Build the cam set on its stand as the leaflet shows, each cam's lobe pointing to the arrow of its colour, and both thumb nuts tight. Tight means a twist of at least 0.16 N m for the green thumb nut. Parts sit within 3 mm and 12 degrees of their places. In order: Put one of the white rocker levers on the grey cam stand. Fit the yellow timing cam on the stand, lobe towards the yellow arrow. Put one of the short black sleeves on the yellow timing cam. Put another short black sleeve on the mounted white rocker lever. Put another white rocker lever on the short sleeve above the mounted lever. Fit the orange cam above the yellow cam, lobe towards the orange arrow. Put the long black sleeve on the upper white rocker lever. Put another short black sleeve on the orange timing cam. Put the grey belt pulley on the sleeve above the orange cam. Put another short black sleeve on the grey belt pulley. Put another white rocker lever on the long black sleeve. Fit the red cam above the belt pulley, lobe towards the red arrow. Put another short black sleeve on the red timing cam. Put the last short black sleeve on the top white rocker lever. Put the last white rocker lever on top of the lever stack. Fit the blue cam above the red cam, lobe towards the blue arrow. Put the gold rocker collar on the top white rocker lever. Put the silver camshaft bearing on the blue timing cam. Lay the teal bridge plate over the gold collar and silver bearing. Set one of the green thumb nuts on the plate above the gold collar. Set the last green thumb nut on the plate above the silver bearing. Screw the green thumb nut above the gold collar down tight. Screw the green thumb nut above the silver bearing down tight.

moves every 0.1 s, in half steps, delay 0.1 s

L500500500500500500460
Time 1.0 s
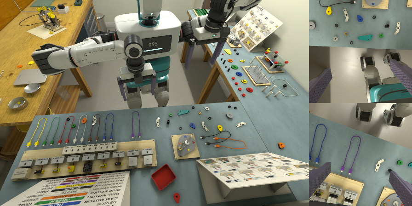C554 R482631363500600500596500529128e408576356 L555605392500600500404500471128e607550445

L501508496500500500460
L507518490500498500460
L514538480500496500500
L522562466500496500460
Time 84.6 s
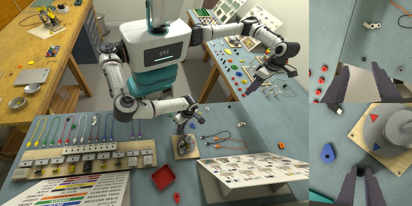C554 R543691349500600500419500441017e474604326 L638645386500600500416500446049e633589460

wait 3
R500488500 L500506494500508500483
R499474499 L500514489500520500500
R501450490 L500526477500536500500
R505430480 L501536465500550500500
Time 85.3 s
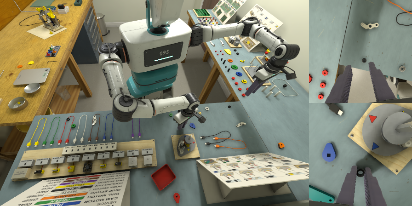C554 R543687349500600500419500441017e474603326 L638647384500600500410500456032e633589459

R508418460 L501546456500564500500
R513412440 L499552452500574500500e501492456
R514412433 L499554452500576500500
R514414436 L501552450500576500500
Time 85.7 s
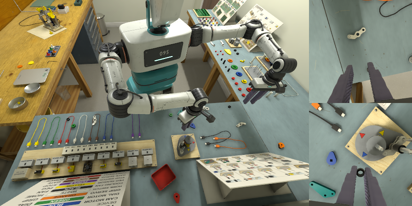C554 R545668339500600500419500441017e472594325 L638657374500600501400500505032e634588450

R513426443 L501554450500576500500
R510444452 L499554449497578500500
R508476463 L499554449497576500500
R505502474 L501556453497572500500e492512451
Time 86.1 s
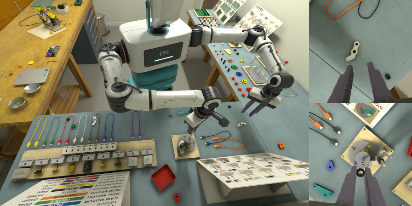C554 R548654327500600500419500441017e473587327 L639670363500600501420499560032e633590438

R503520486 L499562463499558499500
R501524496 L500566477499538499500
R500516500 L500554489499518499500
L501534496
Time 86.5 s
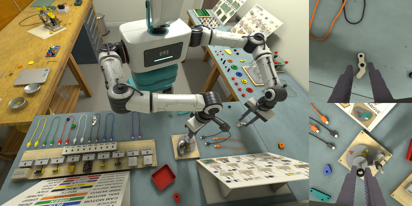C554 R549657324500600500419500441017e474589327 L638684356500600501448499585032e632594428

L501516499
L500504500499500501500
L500500500
L501500501500500500500
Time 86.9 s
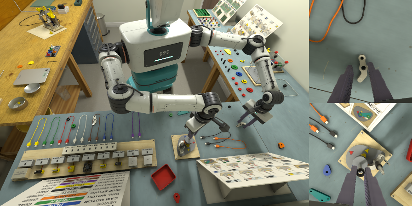C554 R549658324500600500419500441017e473589327 L639687356500600500449500586032e632597427

hold
hold
R501508501 L497506506
R503518503 L497514511
R501526501 L500520508
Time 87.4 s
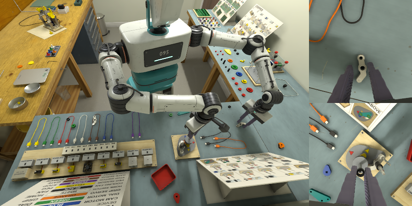C554 R549659324500600500419500441017e473589327 L638688357500600500449500586032e632597427

R500530500 L501520504
R500542500
R500552500 L499502499
R500544500e503512500 L499500499
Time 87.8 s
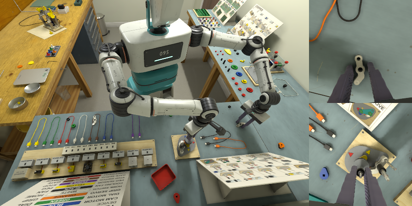C554 R549667325500600500419500441017e474593326 L639691358500600500449500586032e632598428

R500528500e503508500
R500512500e503504500
R500504500e503502500
hold
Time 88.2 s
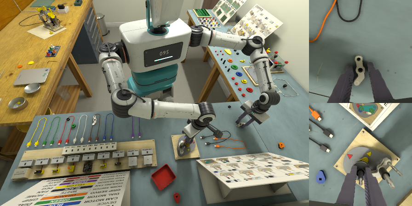C554 R549672325500600500419500441017e474595326 L638691358500600500449500586032e632598428

L500500500500500500468
hold
hold
hold
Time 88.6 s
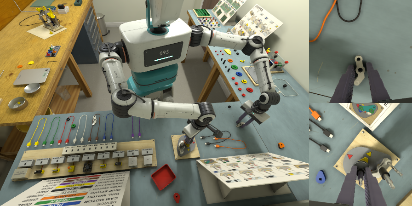C554 R549672325500600500419500441017e474595326 L638691358500600500449500586019e632598428

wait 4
R500502500500500500510
R500502500500500500507
hold
hold
hold
R500500500
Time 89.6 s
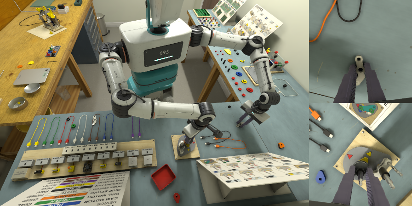C554 R549673325500600500419500441024e474595326 L638691358500600500449500586018e632598428

R500492500 L500494500
R500480500 L500480500
R500454500 L493464496500498500500
R500426500 L480450492500494500500
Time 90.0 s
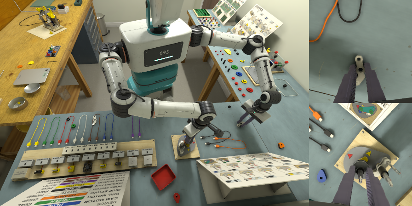C554 R549669325500600500419500441024e474594326 L638688357500600500448500586018e632597428

R499412496 L456448482500486500500
R495410485497502500500 L427458472500474500500e491476475
R488434463494502497517 L405466464500468500500e485474458
R479472441493504496500 L396466458500466500500e481478451
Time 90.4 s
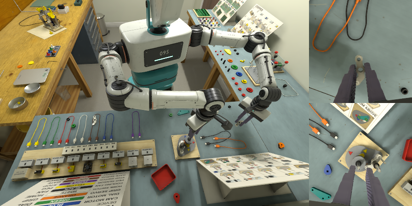C554 R548651322501600498419500441024e473586327 L626678352500600500436501577018e631593426

R472510417490508493500 L392466457501466501500e475480442
R467538402489510492500 L393466458501464501500e471480441
R466550395487508490500 L393466458500464500500e465480438
R464552393486508492500 L392466457500464500500e459478439
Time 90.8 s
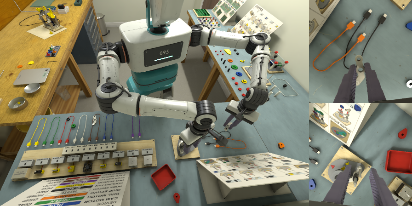C554 R542654303506599491416500446041e465586325 L602670343501600500418500557018e626588414

R463552392486510492500 L393464458499464501500e452478434
R464550390486510492500 L395466457499464501500e448478439
R464554393484508493500 L392466457499464501500e439480436
R467558399484508493500 L392464457500466500500e432482438
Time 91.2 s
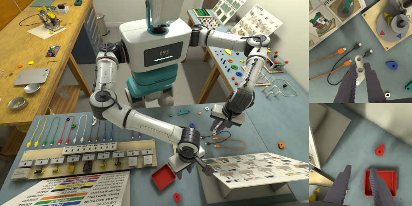C554 R534666279511597480412500452041e459593322 L578662333501600500406501533018e615583399

R473564418487508493500 L393466458500466500500e425480442
R482574447491506494500 L393466458499464501500
R492568473494502497500 L397468459499466501500
R500548492 L406470462499468501500
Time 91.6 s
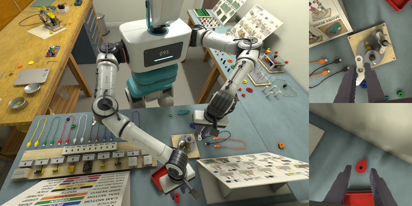C554 R529681263513595473410500456041e458602322 L555654323501600500400501506018e599579386

R501526499 L422486469499474501500
R501510499 L446510478499482501500e450504477
L469528486499490501500
R501500501 L487532493
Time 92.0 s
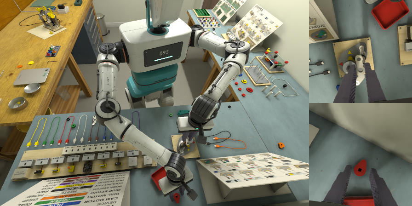C554 R529686263514595472410500456041e459605323 L539654317500600500401500489018e583579378

L499524499500498500500
L500510500
hold
hold
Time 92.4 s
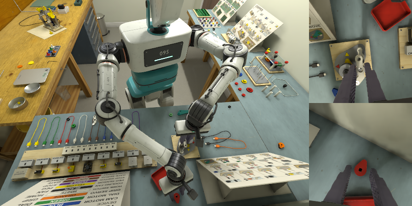C554 R529686263514595472410500456041e459605323 L538658316500600500401500487018e582581377

hold
R501508496 L500506500
R503516494 L500514497
R504520499 L500522497
R503518500 L499528499
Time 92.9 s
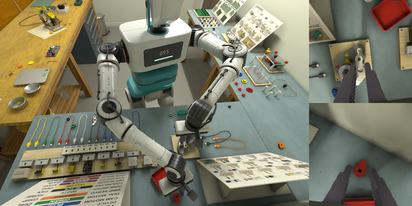C554 R529687262514595472410500456041e460606323 L538659316500600500401500487018e582582376

R500512500 L499536501
L500542500
R499500499500502500500 L501536499
L500524500
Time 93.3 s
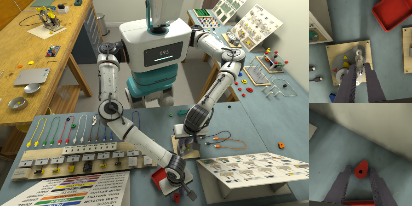C554 R529690262514595472410500456041e460608323 L538667316500600500401500487018e582586376

L500512500
hold
hold
R500500500500500500460
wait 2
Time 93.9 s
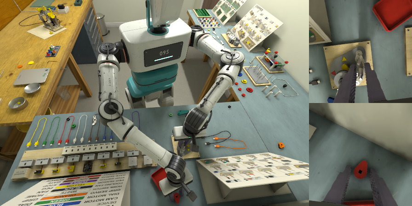C554 R529690262513595471410500457041e461608323 L538670316500600500401500487018e582588375

hold
hold
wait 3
L500502500500500500510
L500502500500500500507e499492501
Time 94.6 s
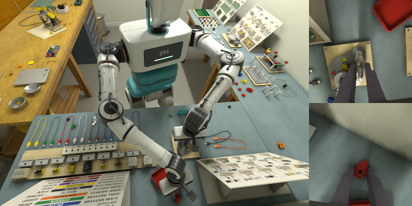C554 R529690262513595471410500457028e461608323 L538670316500600500401500487018e582588375

hold
hold
hold
L500500500
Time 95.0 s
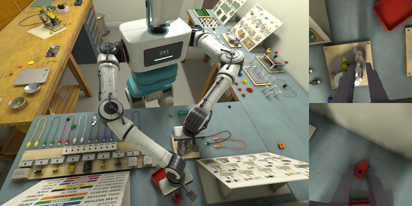C554 R529690262513595471410500457028e461608323 L538670316500600500401500487025e581587375

L500492500
L500480500
L500460500
L500436500
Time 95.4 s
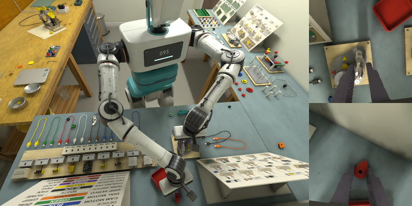C554 R529690262513595471410500457028e461608323 L538668316500600500401500487025e582586375

L500412500
L500396500e493448513
R501494501 L500388500e488444513
R500484500 L500384500e482448513
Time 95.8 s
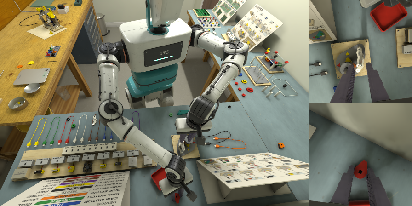C554 R529690262513595471410500457028e461608323 L538650316500600500401500487025e581577377

R501462501500498500500 L506394506
R502438507500494500500 L514408514
R507424521500486500500 L534436525500500500504
R516422541500472500500 L552474539
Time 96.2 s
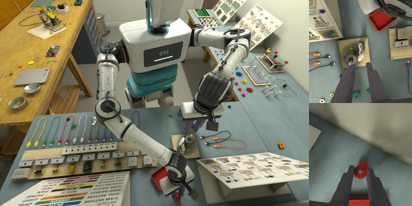C554 R530682263514595471411500455028e458603322 L540626317500600500401500487025e579567381

R525432563501454501500 L567508551e580490541
R530448584501440501500 L577534558e591500549
R533458596501432501500 L580548561e593514553
R533462601501428501500 L582554562e587524556
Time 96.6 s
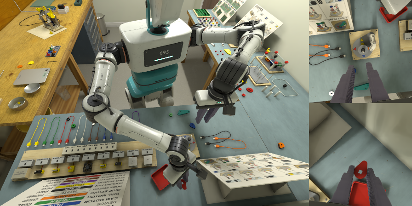C554 R534667276522595477430499429028e451596321 L554626328500600499401500487025e596565390

R534462603503428500500 L583554561501502499500e579524562
R533462601503428500500 L582554562e572526564
R533462601503428500500 L582552562e568530568
R532464603501428501500 L582552562e561530572
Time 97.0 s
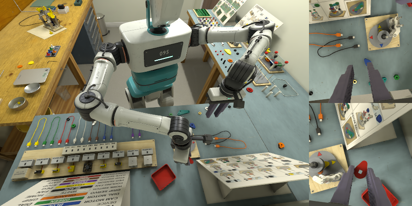C554 R541658298531595492477499403028e447593321 L572638342500600499401500488029e614570404

R527468593501436501500 L582552562e554530577
R523474577503446500500 L582552562e548536577
R517492558503458500500 L580552561e542536580
R511516538500472500500 L580552561e535534584
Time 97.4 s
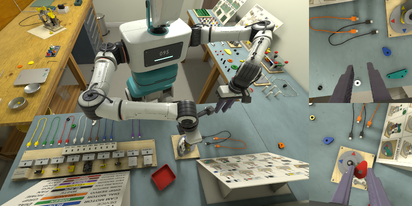C554 R547651319530595508526499403028e452591322 L590650356500600499401500488029e627578422

R506530523500484500500 L580552561e528538583
R503530508 L582552562e521536584
R501522501 L582552562e514532583
R500510500500500500500 L580552561500502500500
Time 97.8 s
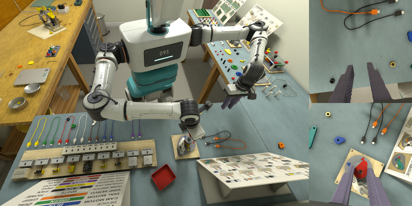C554 R549655324529595512540500408028e454594322 L608662370500600500401500488029e633586441

L580552561
L580552561
L569556552
L549564536501500499500
